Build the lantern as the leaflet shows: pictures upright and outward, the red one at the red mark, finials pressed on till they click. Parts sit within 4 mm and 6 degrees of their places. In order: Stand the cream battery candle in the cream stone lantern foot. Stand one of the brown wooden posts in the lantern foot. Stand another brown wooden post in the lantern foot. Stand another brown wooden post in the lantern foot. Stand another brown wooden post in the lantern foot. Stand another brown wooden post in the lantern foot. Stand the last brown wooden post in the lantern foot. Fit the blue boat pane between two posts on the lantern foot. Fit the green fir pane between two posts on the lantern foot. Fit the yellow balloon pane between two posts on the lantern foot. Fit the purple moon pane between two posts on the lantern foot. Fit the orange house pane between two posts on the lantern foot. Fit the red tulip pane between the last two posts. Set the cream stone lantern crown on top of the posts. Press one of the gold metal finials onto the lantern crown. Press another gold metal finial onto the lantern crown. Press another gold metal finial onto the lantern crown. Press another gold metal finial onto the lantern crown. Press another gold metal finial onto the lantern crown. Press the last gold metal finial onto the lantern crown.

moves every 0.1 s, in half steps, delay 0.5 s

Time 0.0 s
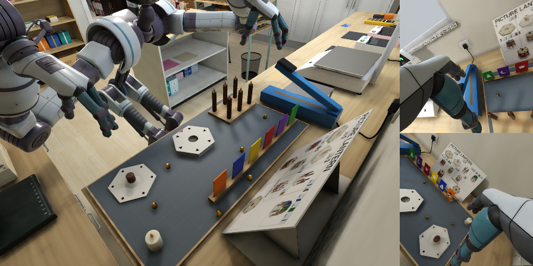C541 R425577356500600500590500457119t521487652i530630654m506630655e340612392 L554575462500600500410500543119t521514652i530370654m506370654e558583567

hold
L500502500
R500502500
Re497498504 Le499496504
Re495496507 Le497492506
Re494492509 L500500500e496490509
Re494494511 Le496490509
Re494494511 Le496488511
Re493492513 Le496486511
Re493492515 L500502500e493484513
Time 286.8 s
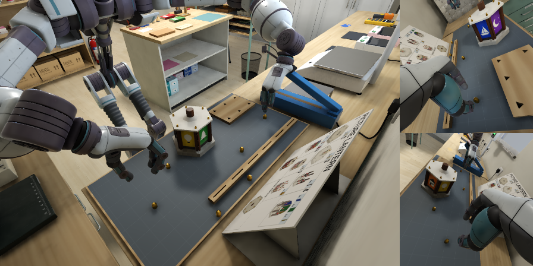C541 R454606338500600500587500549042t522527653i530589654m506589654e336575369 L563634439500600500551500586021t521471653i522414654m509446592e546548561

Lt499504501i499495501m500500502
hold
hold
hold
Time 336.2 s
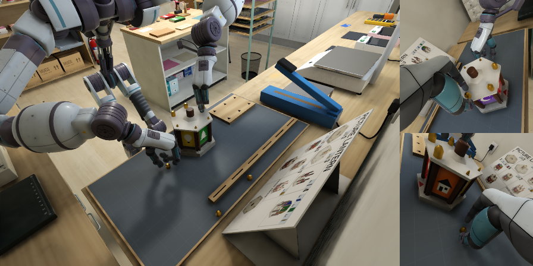C541 R461643375503600500600497508016t522533653i523584655m509554593e321592377 L494613419500600498506502600015t522466653i523417655m509444583e542518544

L500490500m500501502
L500478500
L500460500
L501450496
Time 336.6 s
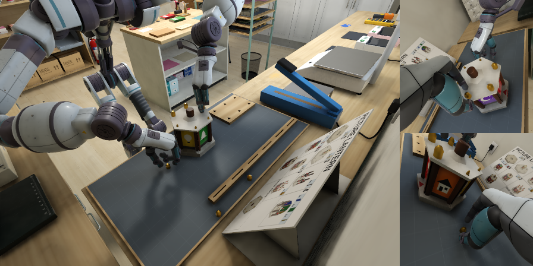C541 R461643375503600500600497508016t522533653i523584655m509554593e321592377 L494613419500600498506502600016t522467653i523416655m509445591e542518544

L509452485e492468498
L518462473
L527478454
L532494443
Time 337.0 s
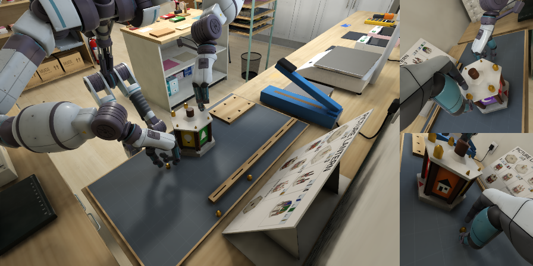C541 R461643375503600500600497508016t522533653i523584655m509554593e321592377 L494610419500600498506502600016t522467653i523416655m509446593e542518544

L539498436e493502454
L541496435e491502451
L541496437e493506454
L537496438
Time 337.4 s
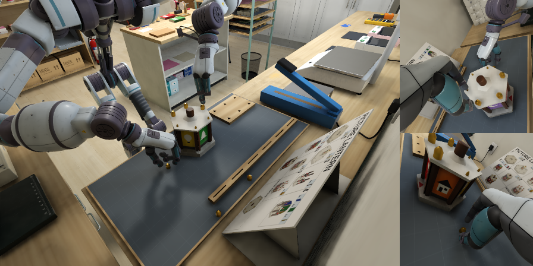C541 R461642375503600500600497508016t522533653i523584655m509554593e321592377 L497601415500600498506502600016t522467653i523416655m509446593e541512544

L538504440498504500500
L540516441498510500500
L538524440498516500500
L536532442498522500500e497556451
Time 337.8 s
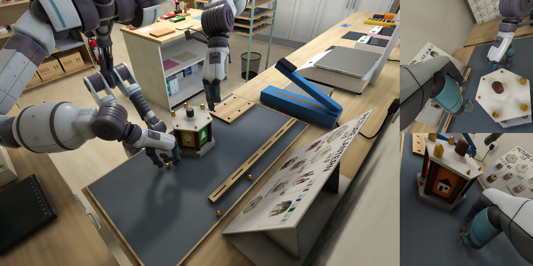C541 R461643375503600500600497508016t522533653i523584655m509554593e321592377 L505600401499600499506501600016t522467653i523416655m509446593e539513533

L533536443498526500500
L533536443498528500500
L535534444498528500500
L537536444498528500500
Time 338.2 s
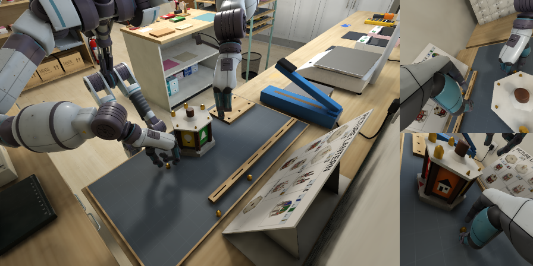C541 R461643375503600500600497508016t522533653i523584655m509554593e321592377 L513602389499600498513502599016t522467653i523416655m509446593e539520524

L538536442498530498500e475566432
L535538444500530498500e466560424
L533538443500528498500e457558418
L531542447500526500500e449558415
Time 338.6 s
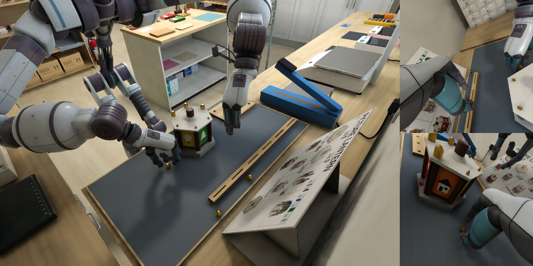C541 R461642375503600500600497508016t522533653i523584655m509554593e321593377 L519610378499600498531502595016t522467653i523416655m509446593e537535514

L525546454498522500500e448550423
L519556465498516498500
L510566480498510498500
L503570493500504498500
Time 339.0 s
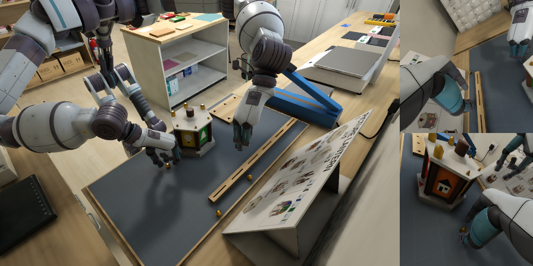C541 R461643375503600500600497508016t522533653i523584655m509554593e321593377 L526616368498600499548502588016t522467653i523416655m509446593e533545503

L502570498
L500562498
L500550498e489522492
L500532500e495510495
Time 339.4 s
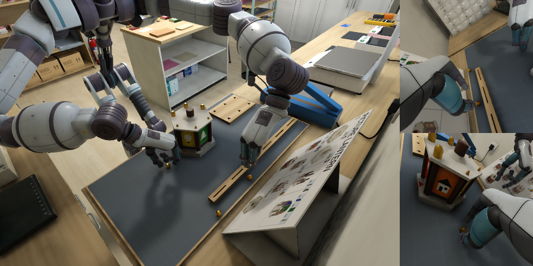C541 R461643375503600500600497508016t522533653i523584655m509554593e321592377 L530628359498600498560503580016t522467653i523416655m509446593e521559485

L500512500
hold
L500502500
hold
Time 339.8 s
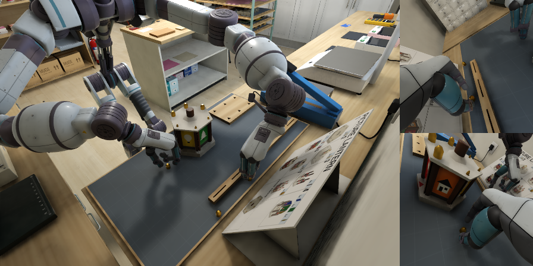C541 R461643375503600500600497508016t522533653i523584655m509554593e321592377 L531641359498600498560503580016t522467653i523416655m509446593e518566483

hold
R500502500
R498506500
R496510497
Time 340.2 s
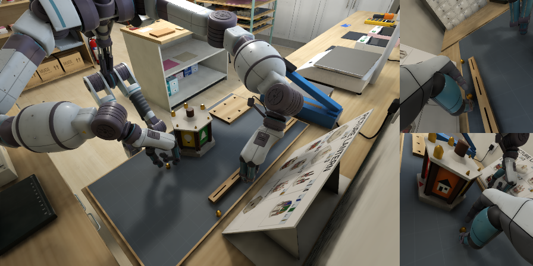C541 R461643376503600500600497508016t522533653i523584655m509554593e321592377 L531642359498600498560502580016t522467653i523416655m509446593e517566482

R496510497
R498508500
R500508502
hold
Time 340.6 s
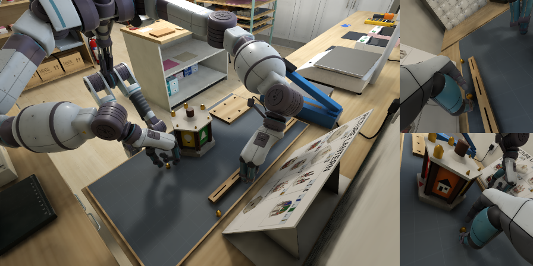C541 R461643375503600500600497508016t522533653i523584655m509554593e321592377 L531642358498600498560502580016t522467653i523416655m509446593e517566482

hold
R500500500
hold
hold
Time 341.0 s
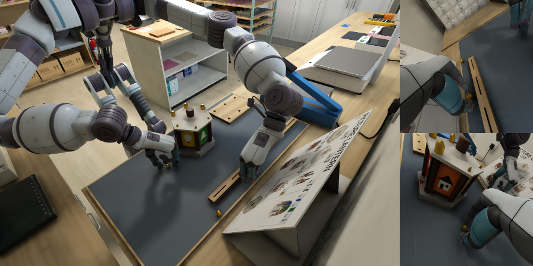C541 R460645375503600500600497508016t522533653i523584655m509554593e320593377 L531642359498600498560502580016t522467653i523416655m509446593e517566482

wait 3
Rt500502500i500497500
R500500498t500504500i500495500
R500502498t500504500
Rt500504500i501495500
Rt500504500i501495500
Ri501495500
Rt499505500i500495500
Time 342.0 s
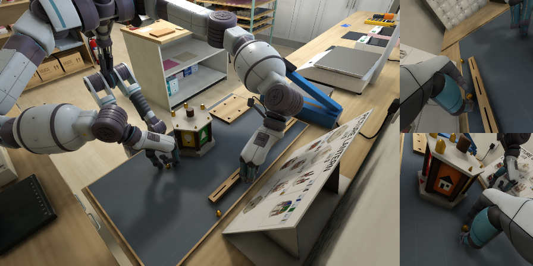C541 R460645375503600500600497508013t522534653i523581655m509554593e320593378 L531642359498600498560502580016t522467653i523416655m509446593e517566482

Rt499505500i500495500
Rt499506500i500495500
Rt500503499i500499499
Rt501506498i501495498m500500499
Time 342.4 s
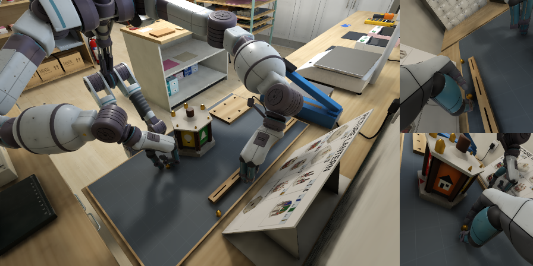C541 R460645375503600500600497508007t522537653i524575655m509554593e320593378 L531642359498600498560502580016t522467653i523416655m509446593e517566482

Rt501511497i502491497m500500496
Rt501514496i502488496
Rm500500496
Rm500500496
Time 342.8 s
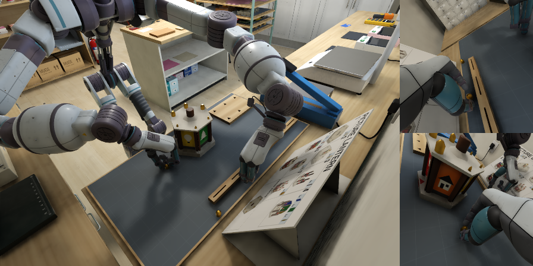C541 R460645375503600500600497508004t521539654i524572656m509554593e320593378 L531642359498600498560502580016t522467653i523416655m509446593e517566482

Rm500500496
Rm500500496
hold
Rm500500496
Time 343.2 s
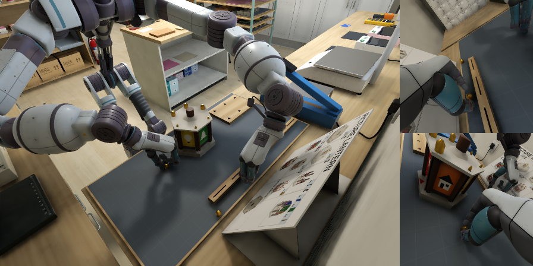C541 R460645375503600500600497508002t521540653i524571655m509555588e320593378 L531642359498600498560502580016t522467653i523416655m509446593e517566482

hold
Rm500500497
Rm500501498
hold
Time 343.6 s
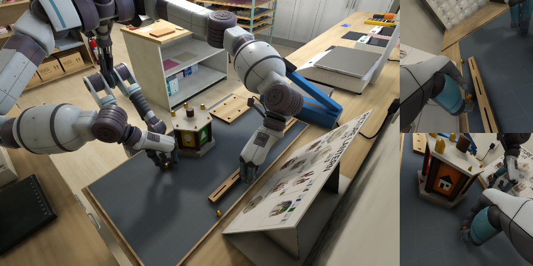C541 R460645375503600500600497508002t521540653i524571655m509555583e320593378 L531642359498600498560502580016t522467653i523416655m509446593e517566482

hold
R502492500
R500480500
R500456500
R500440502
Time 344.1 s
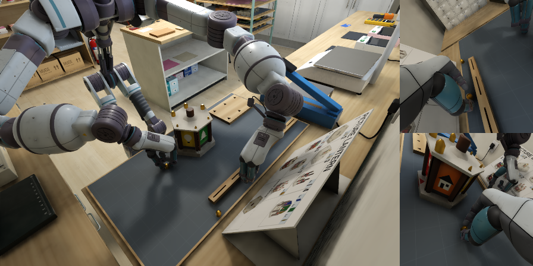C541 R460645375503600500600497508003t521540653i524571655m509556579e320593378 L531642359498600498560502580016t522467653i523416655m509446593e517566482

R500426502
R500426500
R500424498
R502424500
R500424502
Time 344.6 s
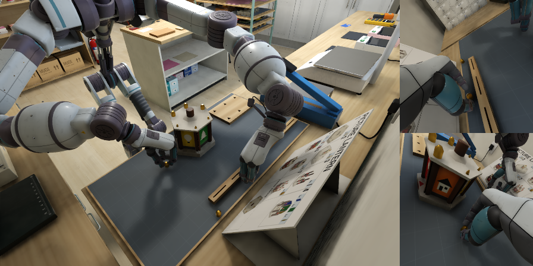C541 R460641375503600500600497508002t521540653i524571655m509556579e320592377 L531642359498600498560502580016t522467653i523416655m509446593e517566482

R500424502e509468487
R503430507t503513497m500500499
R508440514
R519460530
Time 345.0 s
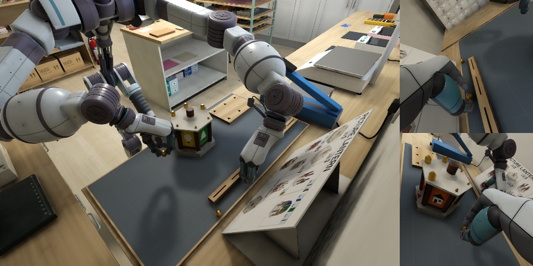C541 R460624375503600500600497508002t521540653i524571655m509556579e321586374 L531642359498600498560502580016t522467653i523416655m509446593e517566482

R528478544
R536492558
R538500565
R537508560
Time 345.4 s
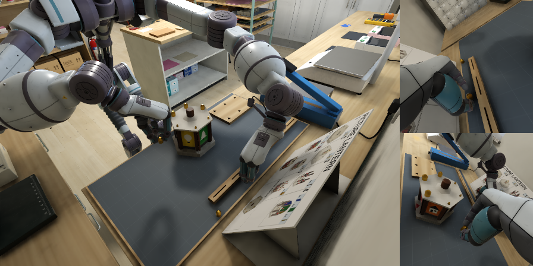C541 R460611376503600500600497508002t521540653i524571655m509556579e322582373 L531642359498600498560502580016t522467653i523416655m509446593e517566482

R533512551
R524514533
R513514519
hold
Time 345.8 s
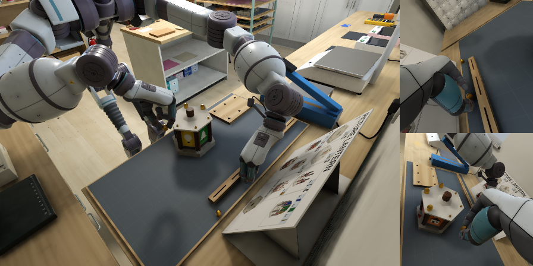C541 R465606384503600500600497508002t522541654i524571655m509556578e329582371 L531642359498600498560502580016t522467653i523416655m509446593e517566482

hold
R500500500
hold
hold
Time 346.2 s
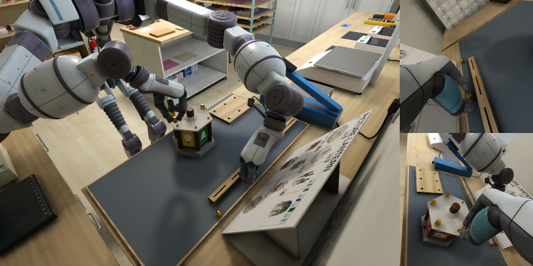C541 R472608394503600500600497508002t522541654i524571655m509556578e338586371 L531642359498600498560502580016t522467653i523416655m509446593e517566482

R500502498
R498504498
R498508500
R500508500e496496497
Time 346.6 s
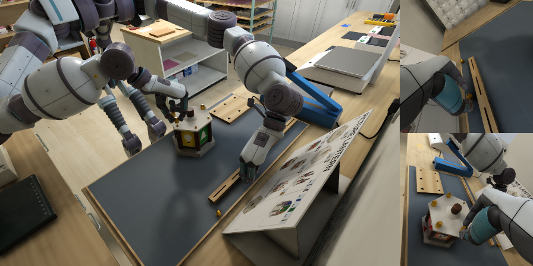C541 R472609395503600500600497508002t522541654i524571655m509556578e338586372 L531642359498600498560502580016t522467653i523416655m509446593e517566482

R500508500
R500504498
R502504500
R502504500
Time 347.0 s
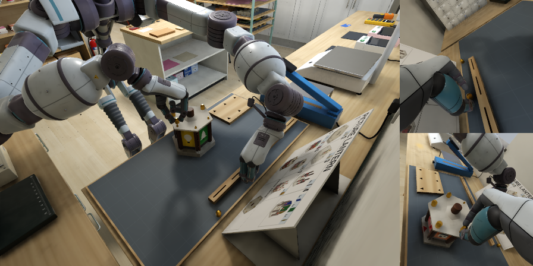C541 R472609395503600500600497508002t522541654i524571655m509556578e337587372 L531642359498600498560502580016t522467653i523416655m509446593e517566482

R500506502
hold
R500504500
R500506500
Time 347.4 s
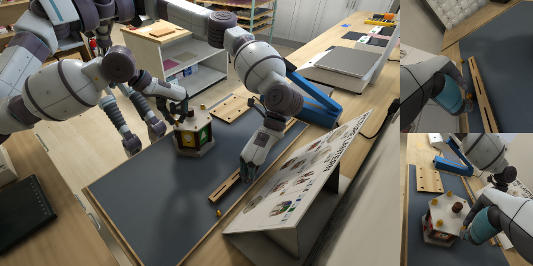C541 R472611395503600500600497508002t522541654i524571655m509556578e337586371 L531642359498600498560502580016t522467653i523416655m509446593e517567482

R500506500
R500506500
R500504500
R500506500
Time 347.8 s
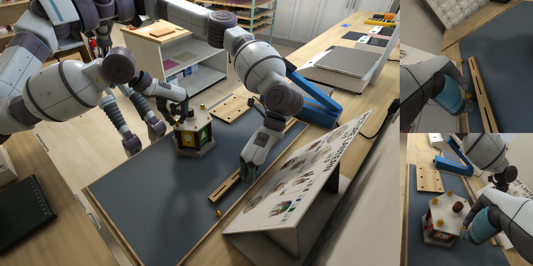C541 R473611395503600500600497508002t522541654i524571655m509556578e337587372 L531642359498600498560502580016t522467653i523416655m509446593e517567482

R500504500
R500506500
R500506500
hold
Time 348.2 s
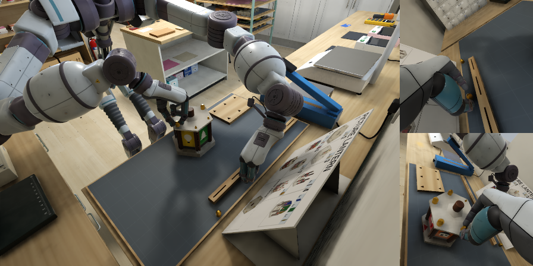C541 R473613395503600500600497508002t522541654i524571655m509556578e337587372 L531642359498600498560502580016t522467653i523416655m509446593e517567482

hold
hold
R500502500
hold
